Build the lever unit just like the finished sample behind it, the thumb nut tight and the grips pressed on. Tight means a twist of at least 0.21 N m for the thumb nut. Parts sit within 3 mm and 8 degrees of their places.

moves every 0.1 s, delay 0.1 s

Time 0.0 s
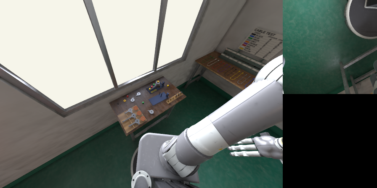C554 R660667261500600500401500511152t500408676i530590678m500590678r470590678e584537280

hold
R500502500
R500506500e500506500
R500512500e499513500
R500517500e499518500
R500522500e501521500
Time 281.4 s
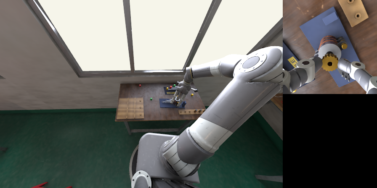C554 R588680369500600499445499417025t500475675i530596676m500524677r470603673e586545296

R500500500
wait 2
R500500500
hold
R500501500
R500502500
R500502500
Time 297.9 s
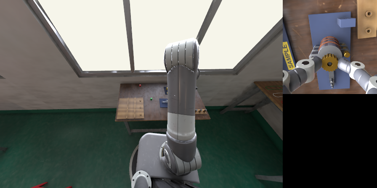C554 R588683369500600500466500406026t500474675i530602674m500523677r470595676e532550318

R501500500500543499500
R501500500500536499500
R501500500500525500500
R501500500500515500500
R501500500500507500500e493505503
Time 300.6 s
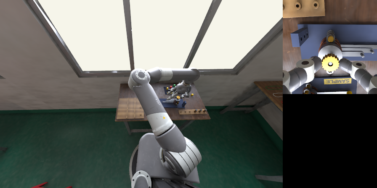C554 R588683369500600500400500508030t500473675i530602674m500526678r470595676e498593335

Rt500493500i500505497m500505500r500507497
Ri500514491m500505500r500517491
Ri500514491r500518489
Ri500510493r500515490
Ri500506495r500513490
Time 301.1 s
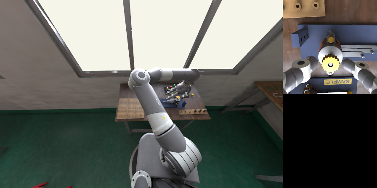C554 R588683369500600500400500508042t500467675i530615666m500532678r470613666e498593335

R500499500500497500500i500505496r500511491e499502501
R500499500500490500500i500507494r500508494e498506501
R499500500500479500500i500507494e500501500
R500500500500465500500r500502498e504487497
R500499500500455500500
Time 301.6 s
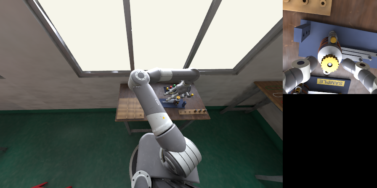C554 R588683369500600500403500476042t500466675i530624658m500532678r470624657e498592334

R500500500500451500500
R500499500500449500500
R500499500500449500500
R500499500500449500500
R500500500500449499500
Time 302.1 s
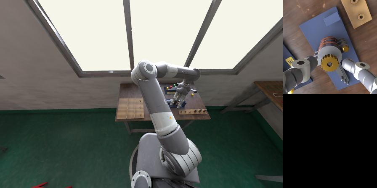C554 R588682369500600500466500406042t500466675i530624657m500532678r470624657e506575330

R500500500500449499500
R500499500500449500500
R500499500500449500500
R500500500500450500500
R499500499500450500500e520480492
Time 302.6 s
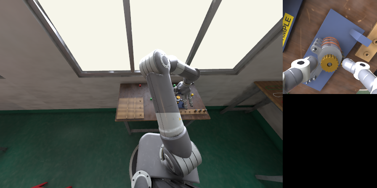C554 R588682369500600500560500420042t500466675i530624657m500532678r470624657e517560325

R500499499500449500500e524478490
R500500500500449500500e527478488
R500500500500449500500
R500499500500449500500
R500499500500450500500
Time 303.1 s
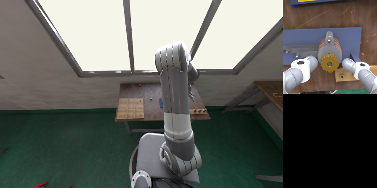C554 R588683369500600500600500507042t500466675i530624657m500532678r470625657e531550319

R500499499500450500500
R500500499500449500500
R500500500500449500500
R501500500500449500500
R501500500499449500500e517495494
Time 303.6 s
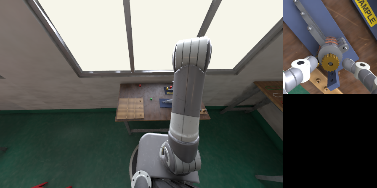C554 R588683369500600500548500588042t500466675i530624657m500532678r470624657e543545314

R500499500500450500500e515496494
R499500500500450500500
R500500499500449500500
R501500500500449500500
R501500500499450500500
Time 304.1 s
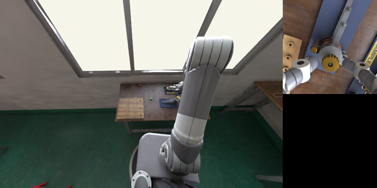C554 R588683369500600500453500588042t500466675i530624657m500532678r470624657e552543310

R500499500499449500500
R500499500500449500500
R500500500500449501500
R500500500500449501500e513500496
R500500501500450500500e511500496
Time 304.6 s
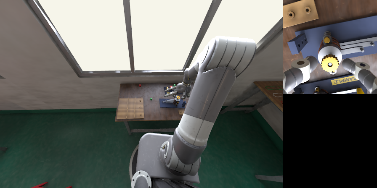C554 R588683369500600500400500509042t500466675i530624657m500532678r470625657e561542307

R500500500500452500500
R500500500500459500500
R500500500500472500500
R500500500500484500500
hold
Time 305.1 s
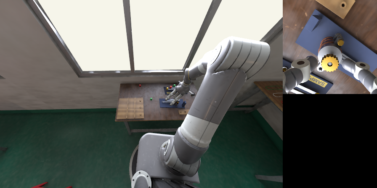C554 R588682369501600500416500445042t500466675i530624657m500532678r470624657e567542304

hold
Rt500502500m500497500
R499500500500500500500t500510500m500489500
Rt500504500i500499500m500494499r500499502
Rt500501500i500500499m500499500r500501500
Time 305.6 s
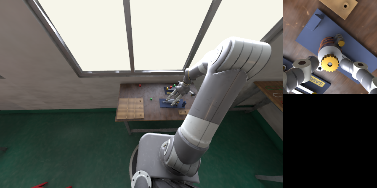C554 R588683369500600500417500445030t500472675i530624658m500525678r470625657e567542304

Rt500504500i500501499m500501500
hold
Rm500501500r500499500
Rt500503499i500499501m500494498r500499500
Rt500509497i500494505m500483495r500498502
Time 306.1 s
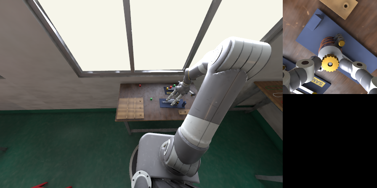C554 R588682369501600500417500445029t500474676i530625657m500526678r470621660e566542304

Rt500516494i500493506m500473490r500496503
Rt500517493i500493506m500474489r500494505
Rt500519493i500492506m500473490r500492506
Ri500492506r500492506
Ri500492506
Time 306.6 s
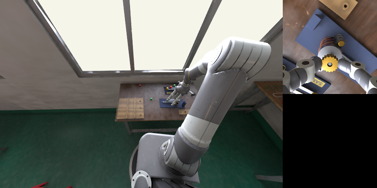C554 R588683369500600500417500445025t500475675i530614666m500523677r470611668e567542304

Ri500492505
R500500500500501500500i500492505
R500500500500505500500i500493504r500500499
R500500500500510500500i500493504
R500500500500520500500
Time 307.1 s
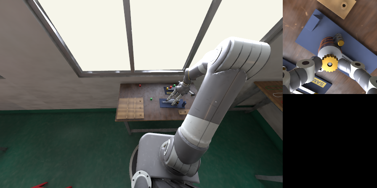C554 R588683369500600500412500452025t500475675i530603673m500523677r470604673e566542305

R500500500500531500500i500495502
R499500500500540500500
R499500500500545499500i500497501m500473489
R499500500500548499500i500497501
R499500500500548500500e482500506
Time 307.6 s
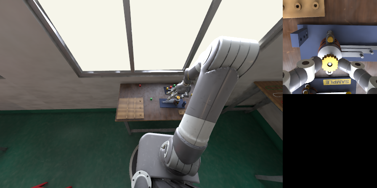C554 R588683369500600500404500526025t500475675i530597675m500523677r470602674e560542307

R499500500500548500500
R499500500500548500500
R499500500500548500500
R499500500500548500500
R499500500500548500500
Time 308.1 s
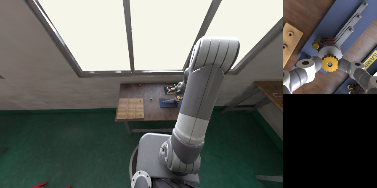C554 R587683369500600500464500593025t500475675i530595676m500523677r470602674e551543310

R499500500500548500500
R499500500499548500500
R499500500499548500500e479506509
R500500500500548500500
R499500501500548500500
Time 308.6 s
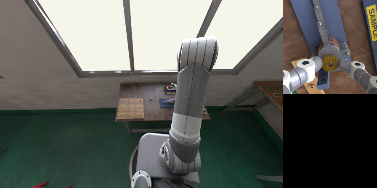C554 R588683370500600500553500585025t500475675i530595676m500523677r470602674e542545314

R499500501500548500500
R500500501500548500500
R500500500500548500500
R500500501500548500500e477513510
R500500501500548500500
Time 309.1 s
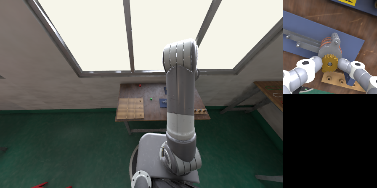C554 R588683370500600500600500507025t500475675i530595676m500523677r470602674e531550319

R500501500500548500500
R500501500500548500500
R500500500500548500500
R500500500500548500500
R500500500500548501500
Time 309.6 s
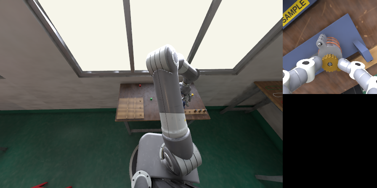C554 R588683370500600501565500424025t500475675i530595676m500523677r470602674e519559324

R500500500500548501500
R500500500500547500500e478525511
R500500500500543500500
R500500500500537500500
R500500500500526500500
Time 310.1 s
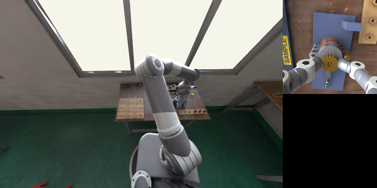C554 R588683369500600500486500401025t500475675i530595676m500523677r470602674e509571329

R500500500500516500500
R500500500500508500500
hold
hold
R500500500500501500500
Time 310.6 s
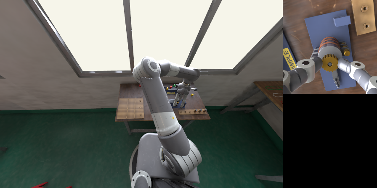C554 R588683369500600500471500404025t500475675i530595676m500523677r470602674e507573330

R500500500500503500500
R500500500500505500500
R500500500501508500500
R500500500501511500500
R500500500500513500500
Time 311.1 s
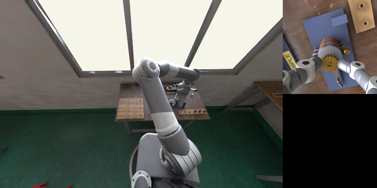C554 R588683369500600501459501409025t500475675i530595676m500523677r470602674e506575331

R500500500500513500500
R500500500500513500500
R500500500500514500500
R500500500500513500500
R500500500500513500500
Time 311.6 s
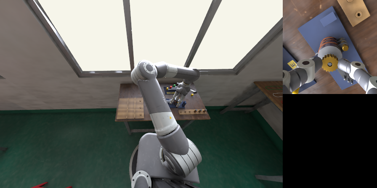C554 R588683369500600500437500422025t500475675i530595676m500523677r470602674e504579332

R500500500500513500500
R500500500500512500500
R500500500500510500500
R500500500500507500500
R500500500500504500500
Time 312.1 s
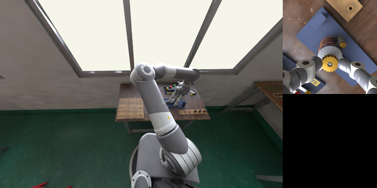C554 R588683369500600500423500437025t500475675i530595676m500523677r470602674e502583333

hold
hold
Rt500513495m500479492r500505497
Rt500505499m500493498r500502499
Rt500499500m500501500r500501500
Rt500498500m500502500r500499501
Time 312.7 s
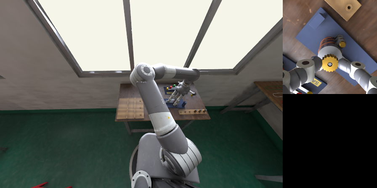C554 R588683369500600500422500438028t500473676i530595676m500525678r470603674e502583333

Rt500497500m500503500
Rt500496500m500503500
Rt500493500i500514493m500506500r500509494
Rt500495500i500517491r500512492
Ri500517490r500518487
Ri500516489r500513491
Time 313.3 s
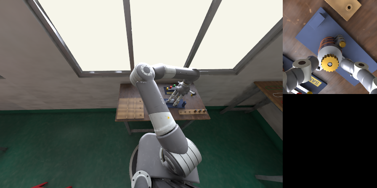C554 R588683369500600500422500438041t500467676i530609669m500531678r470607671e502583333

R500500500500499500500t500499500i500513490
R500500500500494500500
R500500500500486500500i500503497r500507494
R500500500500472500500i500504496r500507494
R500499500501460500500
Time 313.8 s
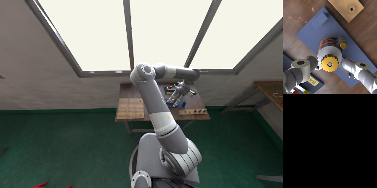C554 R588683369500600500433500426043t500466676i530621661m500532678r470621661e504579332

R500499499500455500500
R500499499500452500500
R499500501500451500500
R500500500500451500500
R500499500500451500500
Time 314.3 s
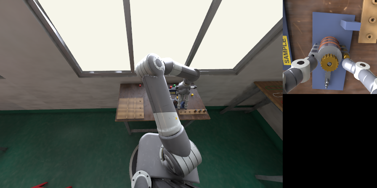C554 R588683369500600500517500402043t500466676i530621660m500532678r470624657e514565327

R500499500501451500500e518480490
R500500500501451500500
R499500499500451500500
R500499500500452500500
R500499500500452500500
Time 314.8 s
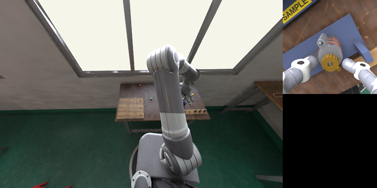C554 R588683369500600500591501457043t500466676i530621660m500532678r470624657e525554321

R500499500500451500500
R500500499500451500500
R500500499500451500500
R500500500500451500500
R501499500500452500500
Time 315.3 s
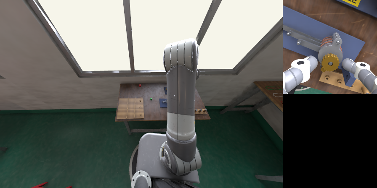C554 R588683369500600500587500550043t500466676i530621660m500532678r470624657e538547316

R501499500500452500500e516494494
R500500500500451500500
R499500500500451500500
R501500500500451500500
R501500499500452500500
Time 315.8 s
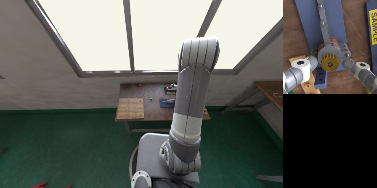C554 R588683369500600500510500599043t500466676i530621660m500532678r470624657e548544312

R500500500500454500500
R500500500500457500500
R500500500500468500500
R500500500500481500500
R500499500500491500500
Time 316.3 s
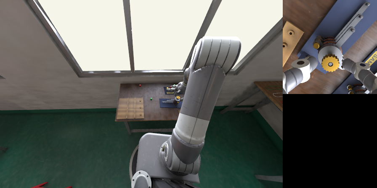C554 R588683369500600500439500579043t500466676i530621660m500532678r470624657e554542309

hold
R500500500
Rt500504500i500504497m500497500
Rt500510500m500489500
Rt500505499i500502498m500493499r500499500
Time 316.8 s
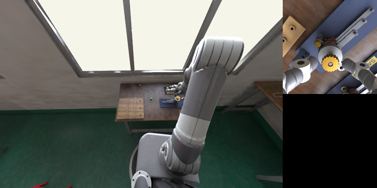C554 R588683369500600500435500576036t500469676i530623658m500529678r470624657e555542309

Rt500502500i500501499m500499500r500500499
Rt500501500m500498500r500501499
Rt500509498i500497503m500486496r500498502
Rt500517495i500493506m500474491r500494505
Rt500520493i500493506m500469487r500493506
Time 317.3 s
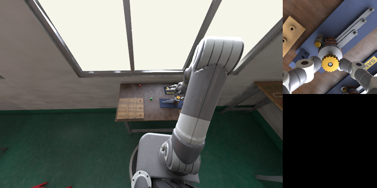C554 R588683369500600500435500576027t500474675i530621660m500524677r470622659e555542309

Ri500492506r500492506
Rt500520493i500492506m500469487r500492506
Ri500492506r500492506
Ri500492505r500492505
Ri500493504r500492505
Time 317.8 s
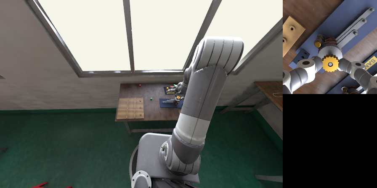C554 R588683369500600500435500576025t500475675i530609669m500524677r470610668e555542309

Ri500495503r500492505
R500500500500501500500i500494503r500492505
R500500500500503500500i500494503r500492504
R500500500500507500500
R500500500500510500500i500495502r500496502
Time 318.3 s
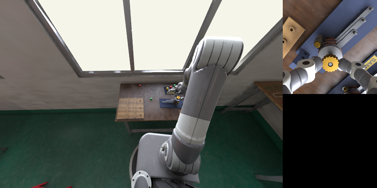C554 R588683369500600500440500580025t500475675i530600674m500524677r470598675e554542309

R500500500500512500500i500495502r500497501
R500500500500514500500
R500500500500515500500
R500500500500514500500
R500500500500514500500e491502503
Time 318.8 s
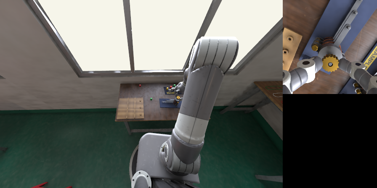C554 R588683369500600500462500593025t500475675i530596676m500524677r470595676e552543310

R500500499500515500500e491502503
R500500499499515500500
R500500500499515500500
R500500500500514500500
R500500499500514500500
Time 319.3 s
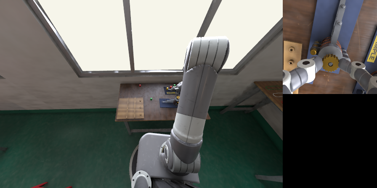C554 R588683369500600500490500599025t500475675i530596676m500524677r470595676e549544312

R500500499500513500500
R500500500500511500500
R500500500500507500500
R500500500500504500500
hold
